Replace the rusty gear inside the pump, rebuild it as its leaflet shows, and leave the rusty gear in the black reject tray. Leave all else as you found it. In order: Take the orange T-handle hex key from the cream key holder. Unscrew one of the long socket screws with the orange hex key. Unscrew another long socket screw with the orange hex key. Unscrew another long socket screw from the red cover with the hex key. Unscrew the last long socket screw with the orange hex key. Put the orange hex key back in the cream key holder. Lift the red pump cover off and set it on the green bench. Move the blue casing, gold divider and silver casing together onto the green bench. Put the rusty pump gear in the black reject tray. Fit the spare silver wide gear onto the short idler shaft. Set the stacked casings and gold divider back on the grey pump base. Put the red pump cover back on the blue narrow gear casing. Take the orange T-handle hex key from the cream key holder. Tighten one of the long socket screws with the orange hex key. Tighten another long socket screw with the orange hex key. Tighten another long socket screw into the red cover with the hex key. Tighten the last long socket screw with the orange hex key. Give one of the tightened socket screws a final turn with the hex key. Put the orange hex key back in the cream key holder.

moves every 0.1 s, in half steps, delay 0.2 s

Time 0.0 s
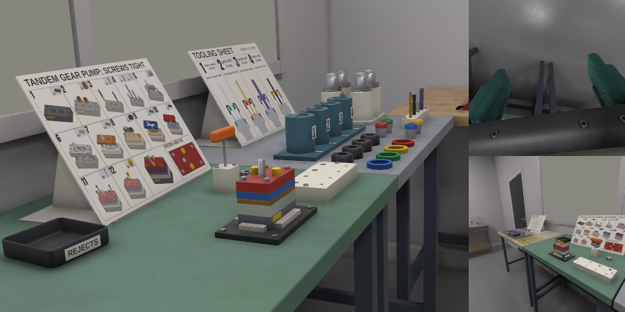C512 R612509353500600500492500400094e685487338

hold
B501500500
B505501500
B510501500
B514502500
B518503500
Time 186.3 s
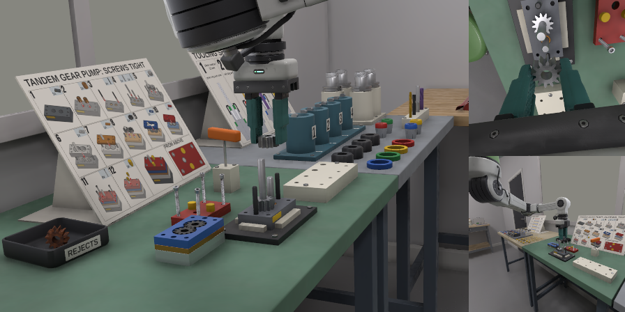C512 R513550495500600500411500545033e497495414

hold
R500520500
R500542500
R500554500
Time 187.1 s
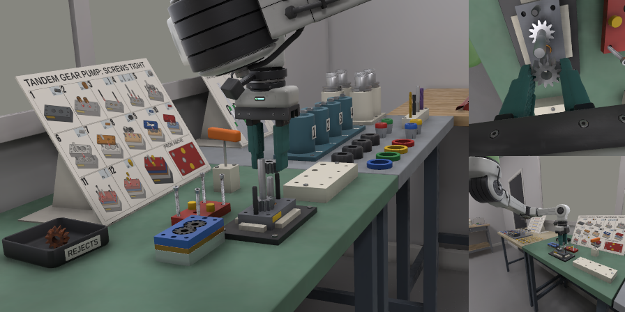C512 R513562494500600500411500546033e499501413

R500538500
R500534500
R500526500
R502520500
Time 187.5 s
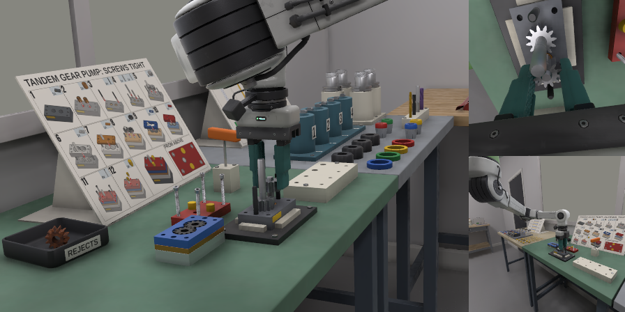C512 R513569494500600500411500546033e500504413

R500518500
R500510500
R500504500
hold
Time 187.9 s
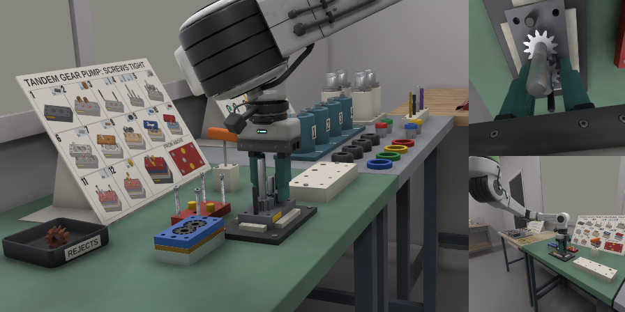C512 R513574494500600500411500546033e501507413

hold
R500500500500500500540
R500500500500500500540
R500500500500500500540
R500498500500500500540
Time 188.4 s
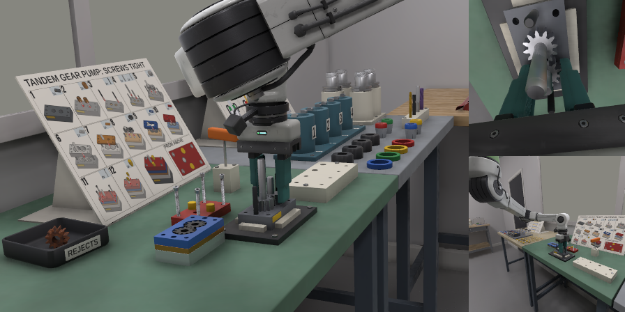C512 R513574494500600500411500546033e501507413

R500498500500500500533
hold
hold
hold
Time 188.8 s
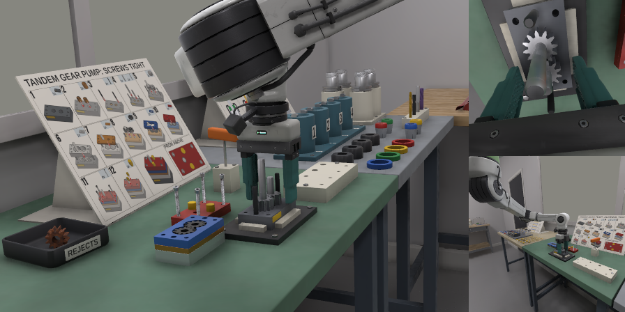C512 R513574494500600500411500546065e501507413

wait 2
R502496500
R502476500
R500452500
R498426498
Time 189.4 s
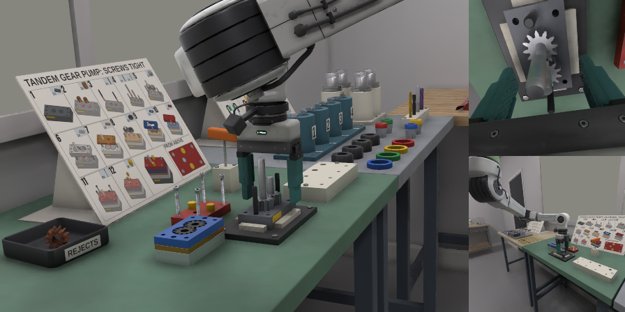C512 R513574494500600500411500546076e501507413

R495412494e484450498
R480418480
R460438464
R440466446
